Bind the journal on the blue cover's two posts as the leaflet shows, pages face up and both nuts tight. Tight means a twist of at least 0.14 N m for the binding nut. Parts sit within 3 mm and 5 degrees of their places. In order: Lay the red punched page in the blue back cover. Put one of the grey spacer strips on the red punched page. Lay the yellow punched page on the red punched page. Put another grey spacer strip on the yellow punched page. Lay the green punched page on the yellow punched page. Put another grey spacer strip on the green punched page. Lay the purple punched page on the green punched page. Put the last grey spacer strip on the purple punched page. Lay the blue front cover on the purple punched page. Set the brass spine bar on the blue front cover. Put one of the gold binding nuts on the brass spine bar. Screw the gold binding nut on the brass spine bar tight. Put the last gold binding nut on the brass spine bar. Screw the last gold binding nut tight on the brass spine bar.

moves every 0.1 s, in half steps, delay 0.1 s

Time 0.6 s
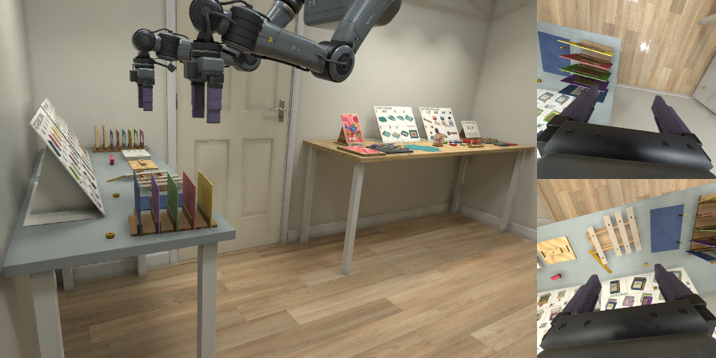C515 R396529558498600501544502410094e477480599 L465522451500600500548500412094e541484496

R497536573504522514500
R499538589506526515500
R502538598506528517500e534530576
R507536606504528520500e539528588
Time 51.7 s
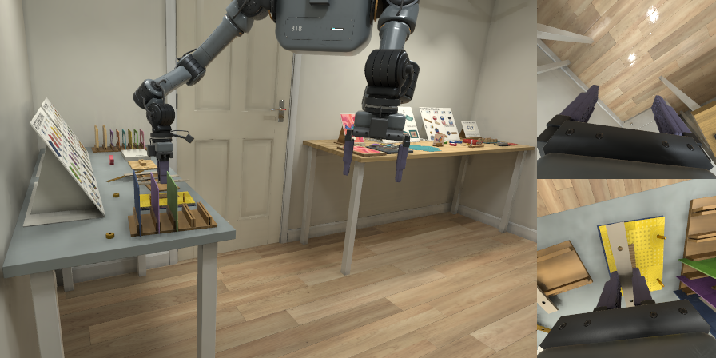C515 R421584521505599489543488410023e426495598 L557544428500600500595500470094e582505513

R516508466
R508504485498500500500
hold
hold
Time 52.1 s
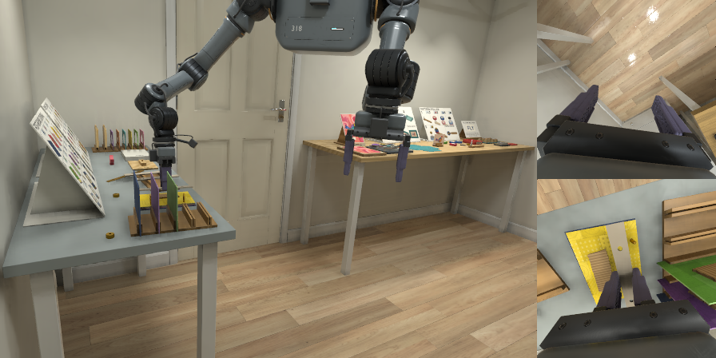C515 R424585514505599488541486410023e428497595 L557544428500600500595500469094e582505513

hold
hold
hold
R506502487
R513502474500502498500
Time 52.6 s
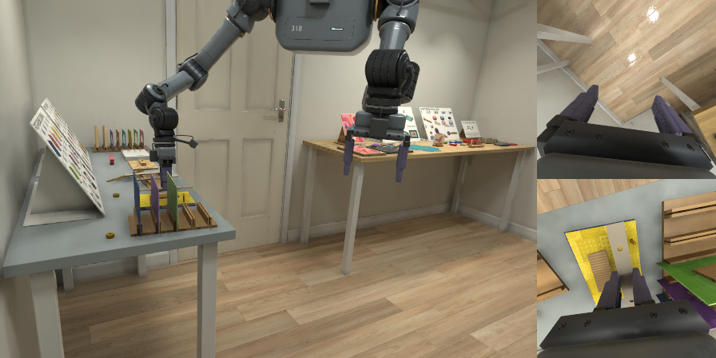C515 R425585514505599487541486410023e428498594 L557544429500600500595500470094e582505513

R513500472
R510500483
R505506491
R501512496
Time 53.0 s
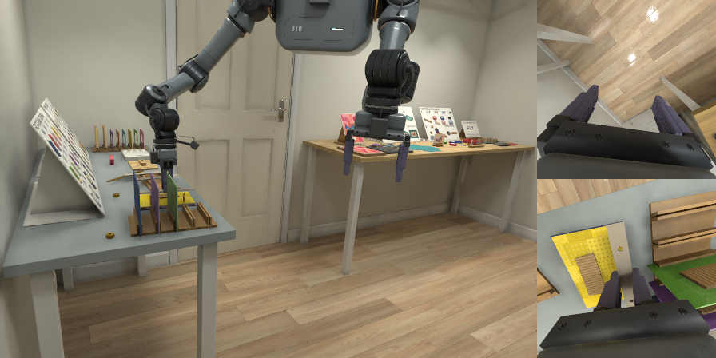C515 R427586509506599487541486410023e429499590 L557544428500600500595500470094e582505513

R500514498
R500514498
R500518500
R500522500
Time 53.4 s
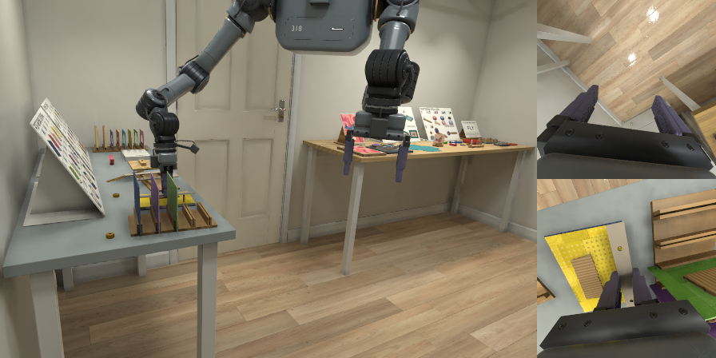C515 R427590509506599487540486410023e430500589 L557544428500600500595500470094e582505513

R500522500
R500518500
hold
hold
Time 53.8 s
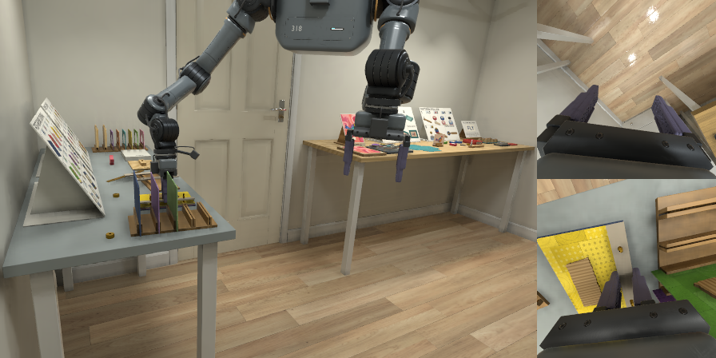C515 R427593509506599487541486410023e431500588 L557544428500600500595500470094e582505513

hold
R498500500500500500514
R500502500500500500509
R500500500
hold
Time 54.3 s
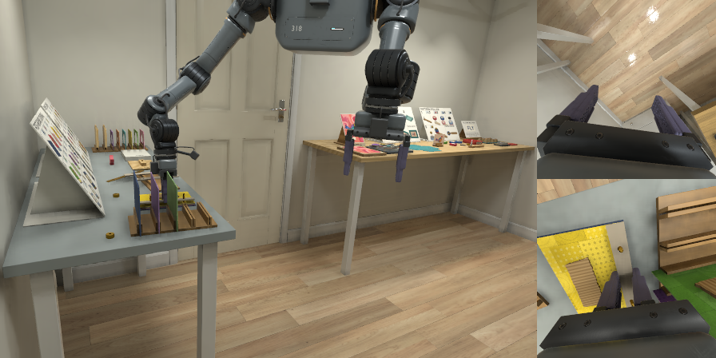C515 R427593509506599487541486410036e431500588 L557544428500600500595500470094e582505513

R498496502
R499486504
R497472504
R496462502496494502500
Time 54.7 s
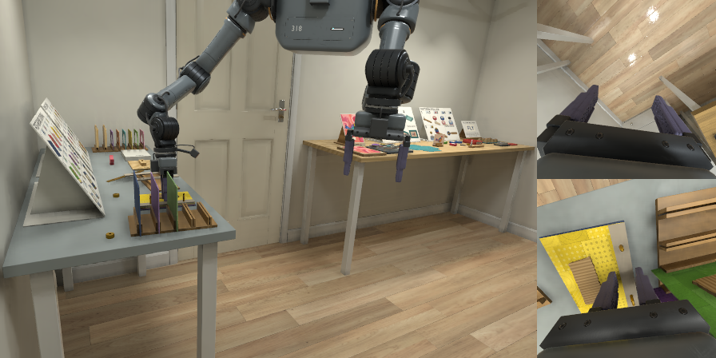C515 R426590510506599487540486410032e430500590 L557544428500600500595500470094e582505513

R496460502491488505500
R496470501485482508500e477480541
R498480496479478509500
R499486496477474511500
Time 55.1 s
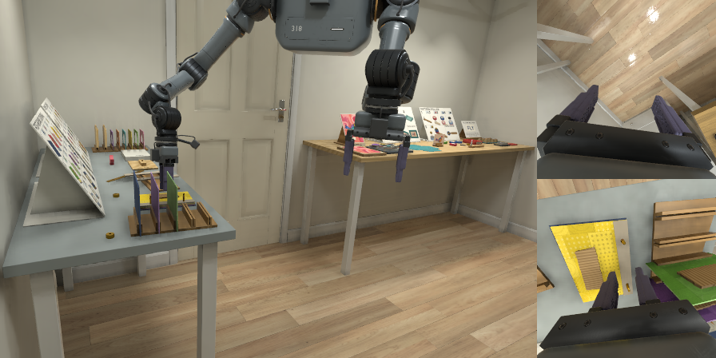C515 R426583509502597477553479418032e426496598 L557544428500600500595500470094e582506513

R500488498477474511500
R498486496477474511500
R496486497477474511500
R498486498477474511500
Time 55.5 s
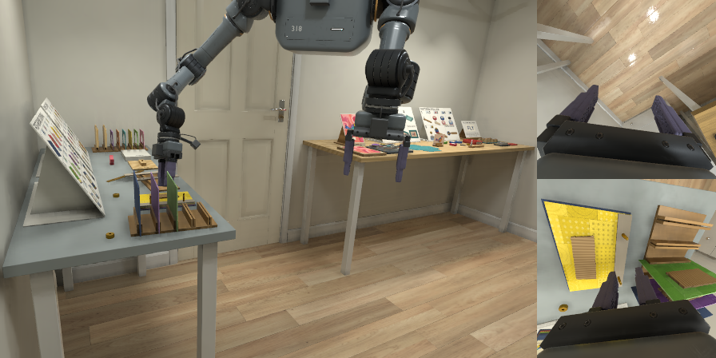C515 R425580509500592461570472434032e423491608 L557544428500600500595500470094e582506513

R498484498477474511500
R496484497477474511500
R496484497477474511500
R498482498477474511500
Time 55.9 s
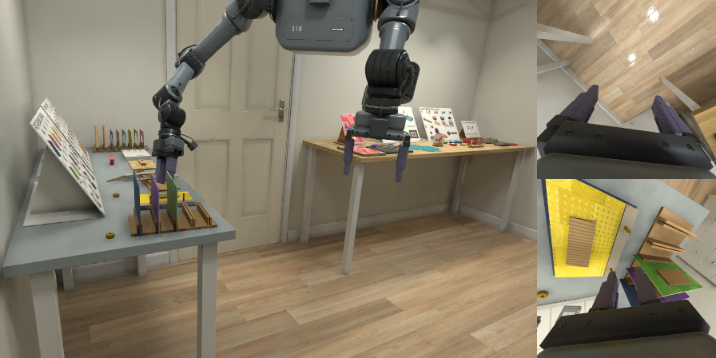C515 R424577508502584446584469455032e421486614 L557544428500600500595500470094e582506513

R498480500475472511500
R500480498475474511500
R500482498477474511500
R500484498477474511500
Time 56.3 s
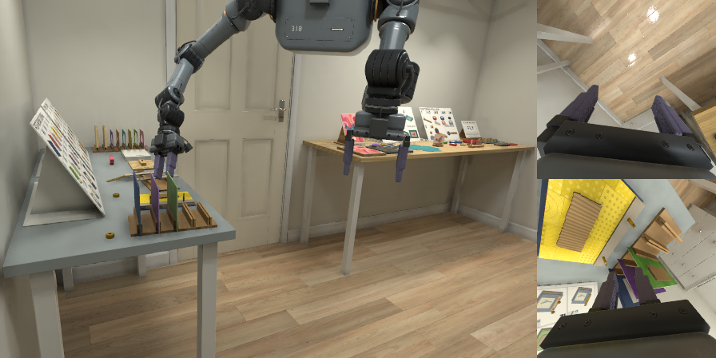C515 R424573508508574433593471479032e419481619 L557544429500600500595500470094e582506513

R498484498477474511500
R502484498477474511500
R503484496477474511500
R504486498477474511500
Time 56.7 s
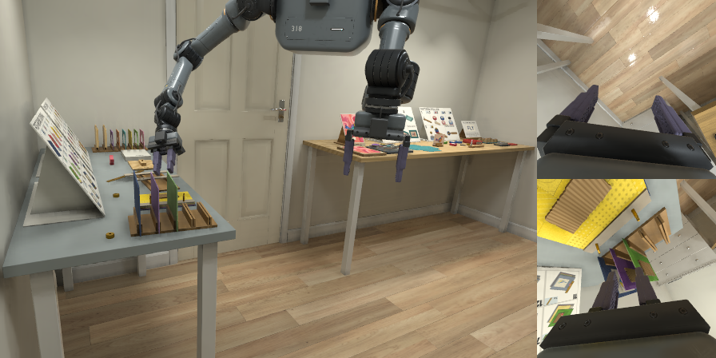C515 R424569507516562424598478503032e418479620 L557544428500600500595500470094e582506513

R504486498477474511500
R503486496477474511500
R503486492477474511500
R505490493479474511500
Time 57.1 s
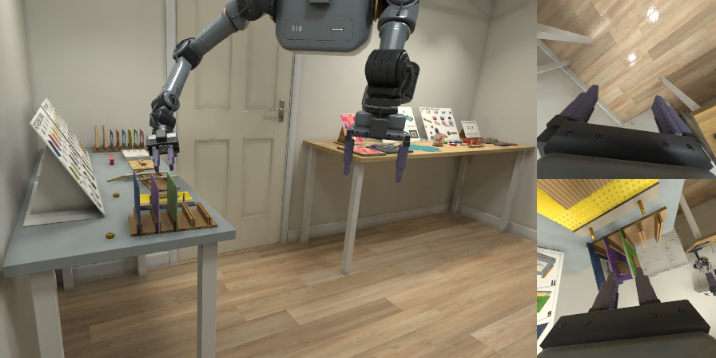C515 R425566506527550418596489525032e417479619 L557544428500600500595500470094e582506513

R505492493481476510500
R507496493485482508500
R507498491488488503500
R505502491
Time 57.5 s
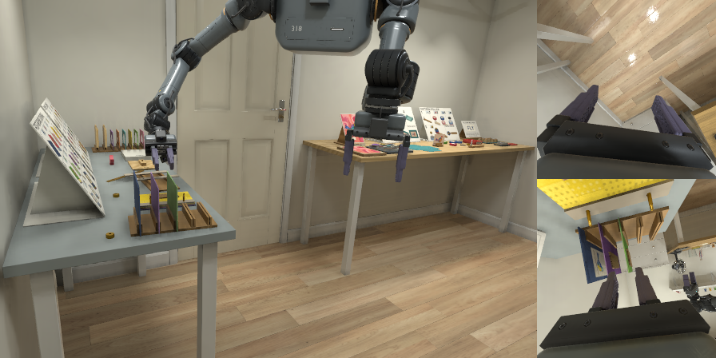C515 R426565505536542417592499540032e417480616 L557544428500600500595500470094e582506513

R501502494
hold
hold
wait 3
R503504494
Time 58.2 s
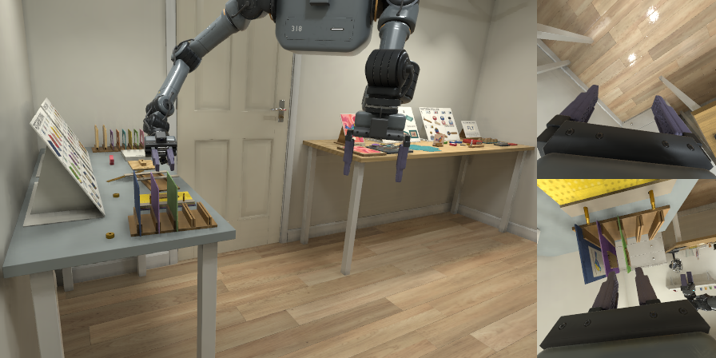C515 R427565504537542417592499540032e417481615 L557544428500600500595500470094e582506513

R508508485
R515512472500498500500
R518516464
R514516464
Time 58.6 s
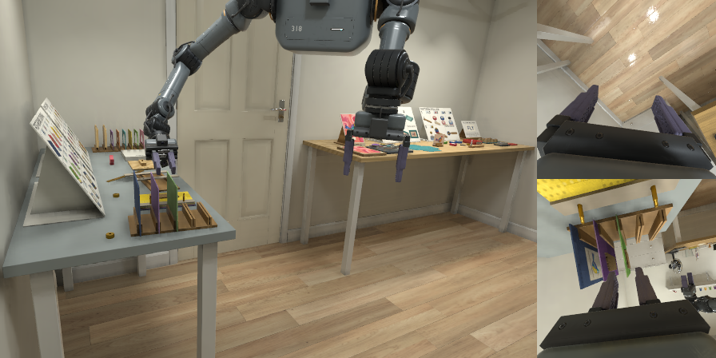C515 R429568498537542417591499541032e419485611 L557544428500600500595500470094e582506513

R513514472
R508508483
R505504491500500502500
R503502496
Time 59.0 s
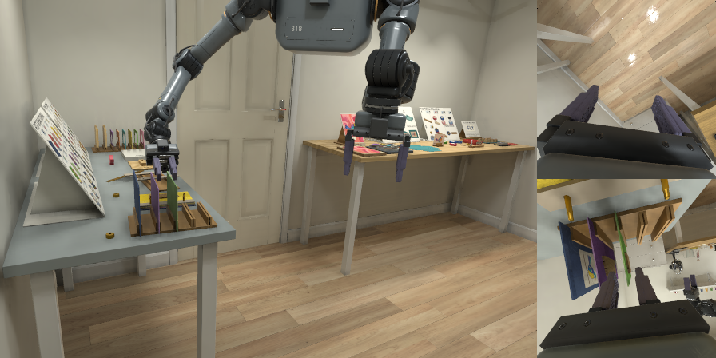C515 R431570494537542417591499541032e421488607 L557544428500600500595500470094e582506513

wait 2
R498500500500500500468
hold
R500500500
hold
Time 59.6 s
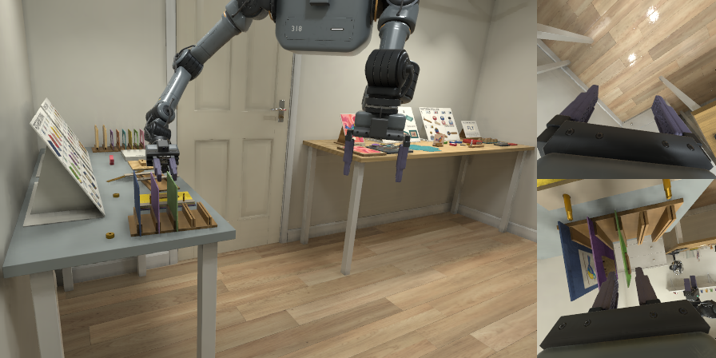C515 R431570493537542417591500541032e421488607 L557544428500600500595500470094e582506513

hold
hold
hold
hold
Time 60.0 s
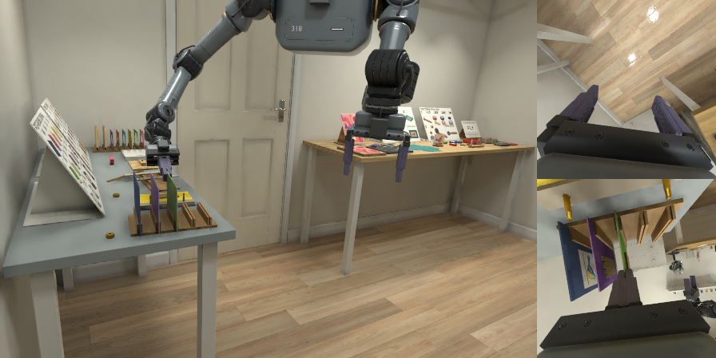C515 R431570493537542417591500541001e421488607 L557544428500600500595500470094e582506513

hold
R500494500
R500488500
R500482500
R500478500
R500482500
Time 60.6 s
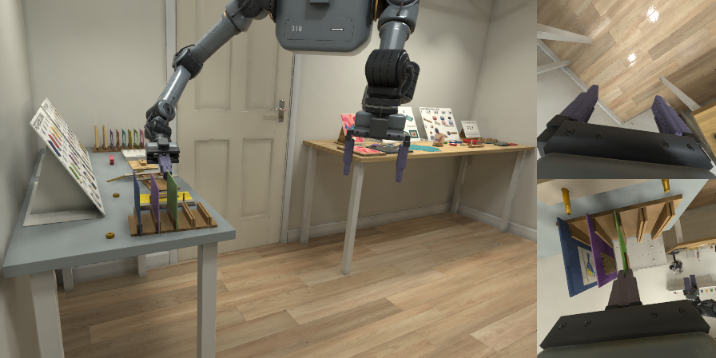C515 R431567493537542417591500541001e419486609 L557544428500600500595500470094e582506513

R500488502
R500494500
R500498500
hold
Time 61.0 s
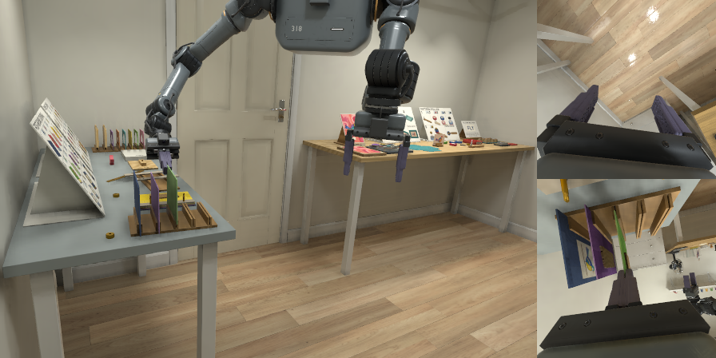C515 R431565494537542417591500541001e419486609 L557544428500600500595500470094e582506513

hold
R500490502
R497482508
R487474528500500498500
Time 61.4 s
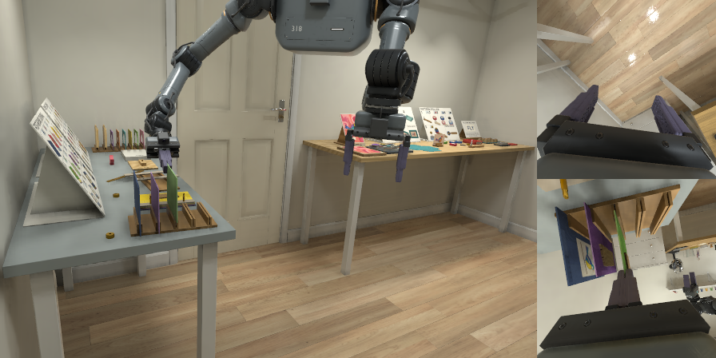C515 R431563494537542417591500541001e418484611 L557544428500600500595500470094e582506513

R478472547
R473476556497506492500
R474482552494512485500
R483488542491516479500e511490539
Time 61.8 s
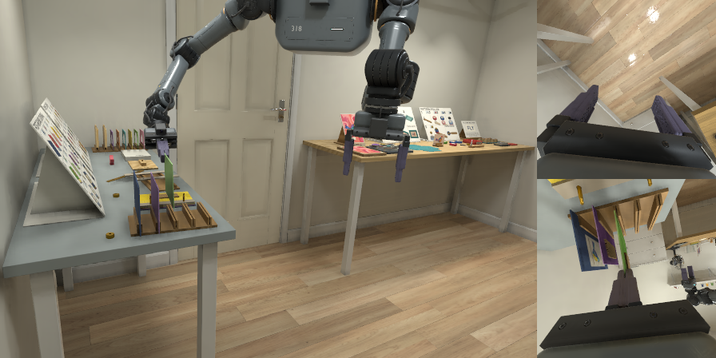C515 R426557505536539415593495537001e416477620 L557544429500600500595500469094e582506513

R488490534491522475500
R490490530491524473500
R492488529489524473500
R494486529489524473500
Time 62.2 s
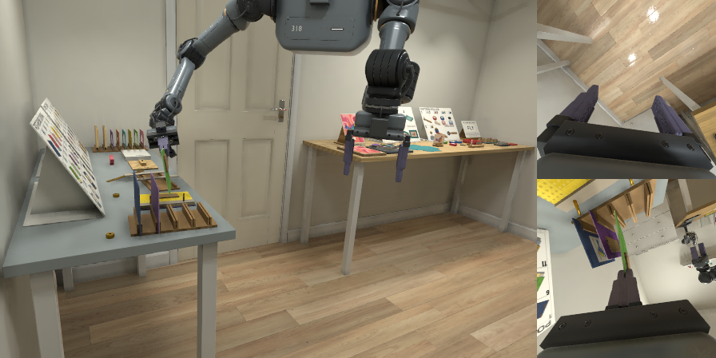C515 R424555513527526407595478521001e422479628 L557544428500600500595500470094e582505513

R496486529491524473500
R498486529489524473500
R500488528489524473500
R502492530491524473500
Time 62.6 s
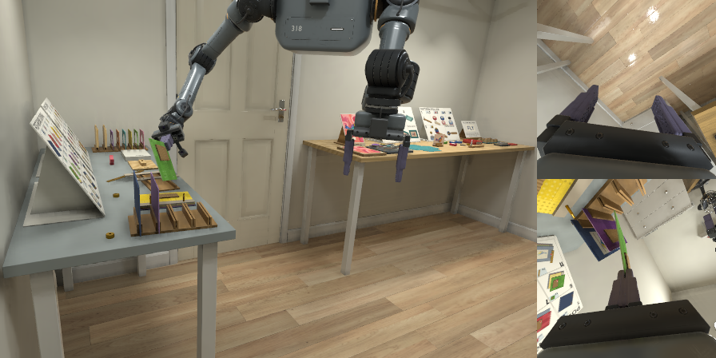C515 R423552519513514402591460506001e432483637 L557544428500600500595500469094e582505513

R502492528491524473500
R502492528489524473500
R502494528489522473500
R503498526489522473500
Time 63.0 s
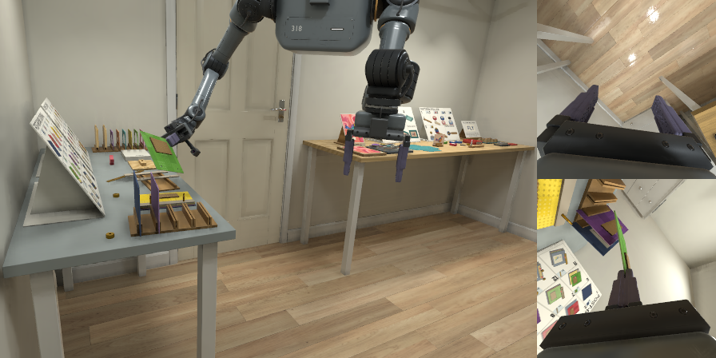C515 R424551526497505400581442495001e445487644 L557544428500600500595500470094e582505513

R503500522489524473500
R507506521491524473500
R507510521491524473500
R507514521489524473500
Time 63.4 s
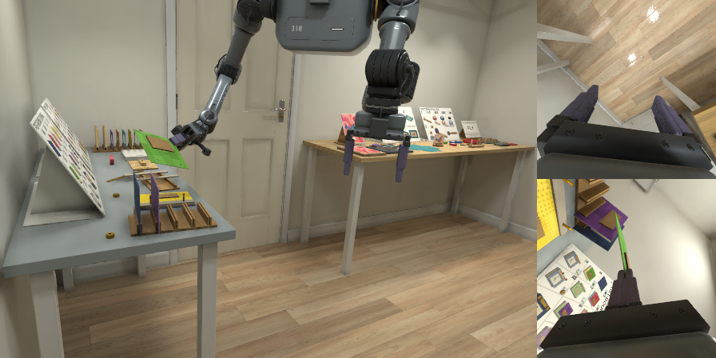C515 R425552530479500402566426486001e460492647 L557544428500600500595500470094e582505513

R509518521489524473500
R510524519491524473500
R510530515491524473500
R512536513491524473500e560524480
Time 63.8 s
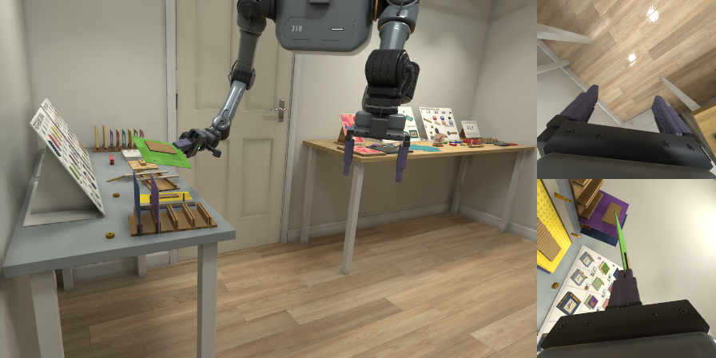C515 R427557535462498408546413483001e476497646 L557544429500600500595500470094e582505513

R512540513491524473500
R511546511491524473500
R513554506489524473500
R514560502489522475500
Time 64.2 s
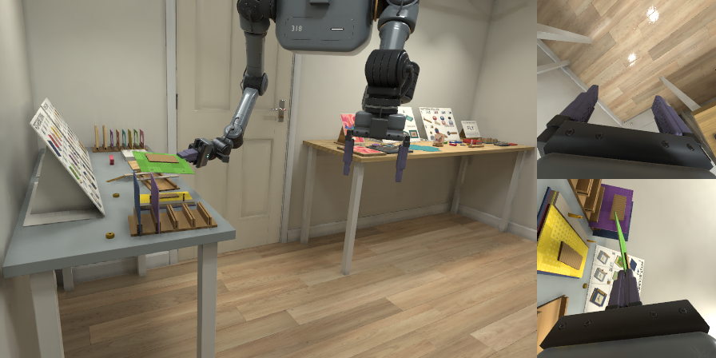C515 R430567537445501416524404484001e489503638 L557544429500600500595500470094e582505513

R514562500491522475500
R510558501493518479500
R510548499496512486500
R504530499499506492500
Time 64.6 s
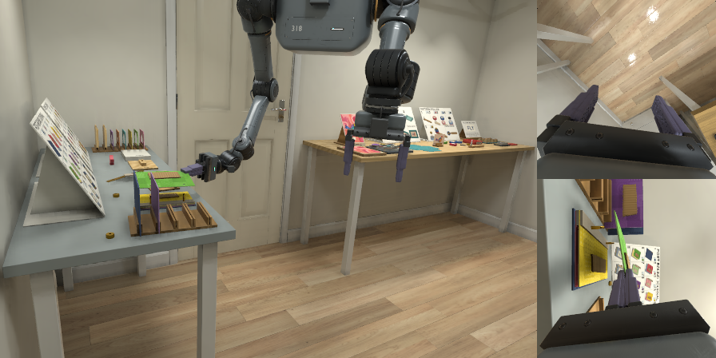C515 R433580537435505424507401487001e498508627 L557544428500600500595500470094e582505513

R500514500499502496500
hold
hold
hold
hold
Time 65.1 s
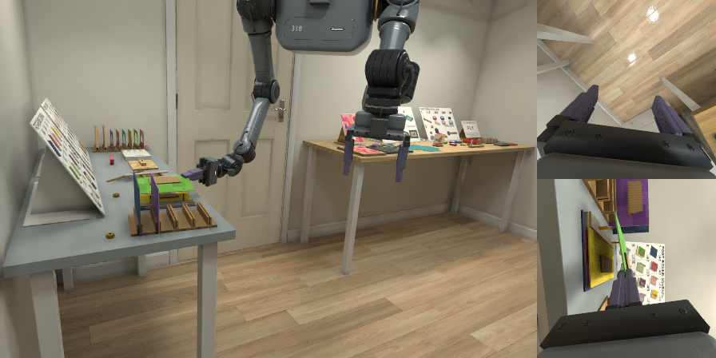C515 R433582537435506425505401488001e498508626 L557544428500600500595500470094e582505513

hold
R500508498
R499514496
R499514496
R500510498
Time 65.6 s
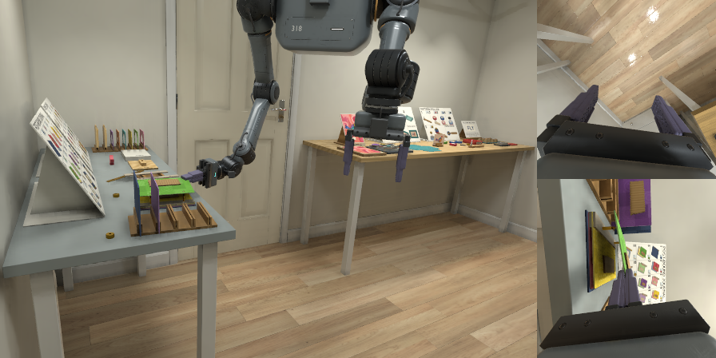C515 R432584536435506425505401488001e497510624 L557544428500600500595500470094e582505513

R500506500
R502504502
R504502501
R504500501
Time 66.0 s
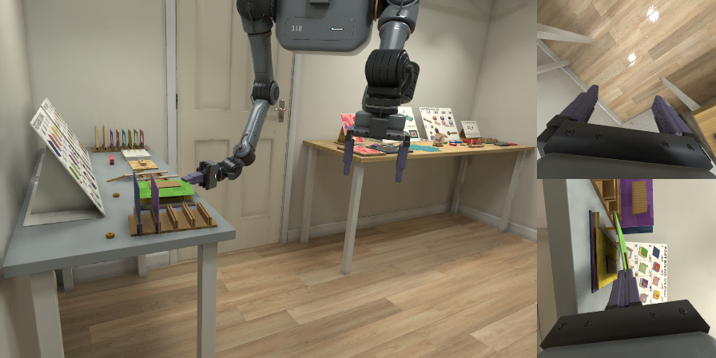C515 R433585536435506425505401488001e497510623 L557544428500600500595500470094e582505513

hold
R498502500
R496504499
R496504499
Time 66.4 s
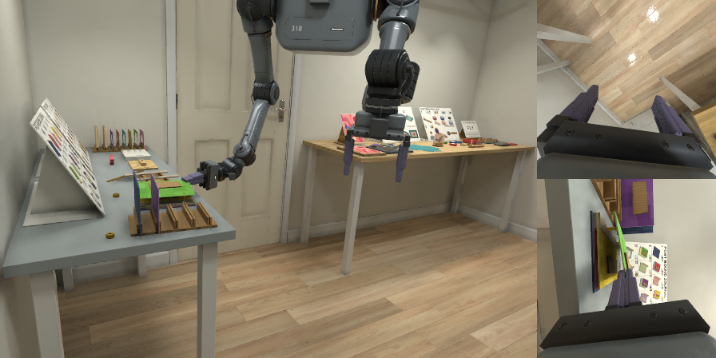C515 R433585536435506425505401487001e497510623 L557544428500600500595500470094e582505513

R498506498
R500508498
R500510498
R498512500
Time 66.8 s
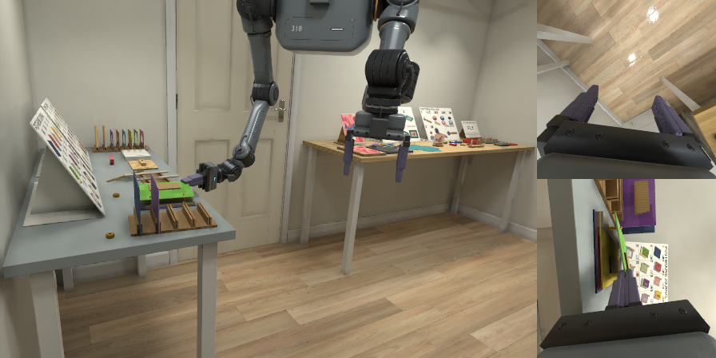C515 R432587536435506425505401488001e497511621 L557544428500600500595500470094e582505513

R500516500
R500514498
R500508498
hold
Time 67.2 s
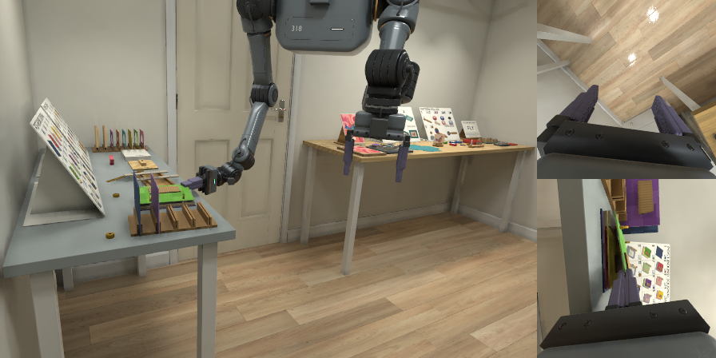C515 R432590536435506425505401488001e496512619 L557544428500600500595500470094e582505513

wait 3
R500500502500500500514
R500500502500500500508
R500500500
hold
hold
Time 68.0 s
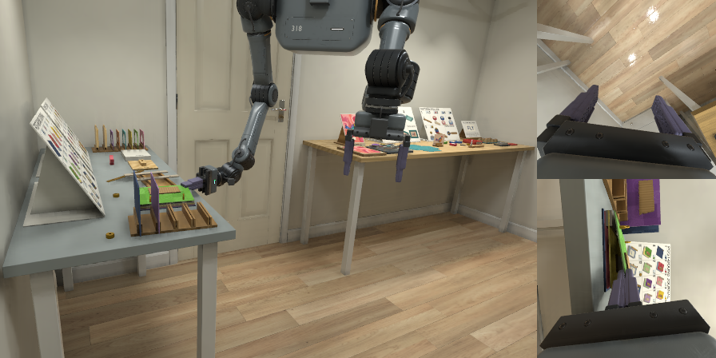C515 R432590536435506425505401487002e496512619 L557544428500600500595500470094e582505513

hold
R504500503
R509498509
R519498520
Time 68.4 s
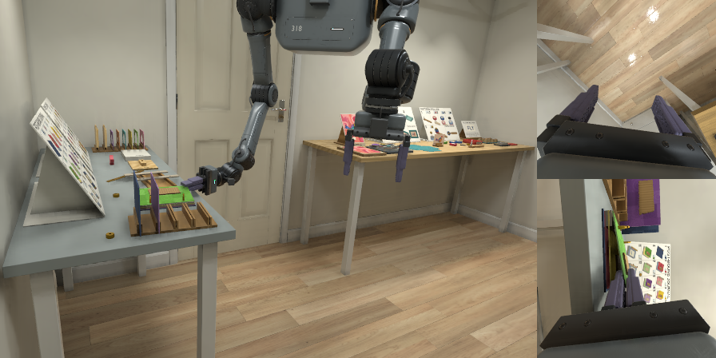C515 R433590537435506425505401488008e497511619 L557544428500600500595500470094e582505513

R529498535502500500500
R525496539506496499500
R512492533514492500500
R495488523520488499529
